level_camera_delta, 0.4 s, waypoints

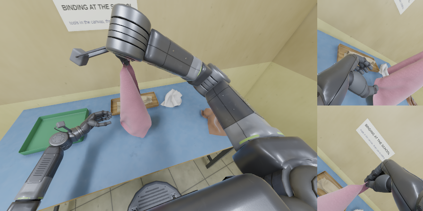R -124 181 398, -5 87 49, -44 -46 77, 0, tips 13 43 125, 23 49 125, 4 50 125, -12 47 122, -28 50 110. L -280 497 370, 96 18 24, 24 -1 -97, 45, tips 15 -17 124, 21 -77 125, 4 -77 125, -13 -78 121, -27 -79 110. Base. Camera 663, 0 73 69, 100 0 0

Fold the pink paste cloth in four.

R507498490500468500500t503517494i498491496m501496498r500500500l500500500 L502501501500509503501t500500500i500500500m500500500r500501501l499501500 B500500500
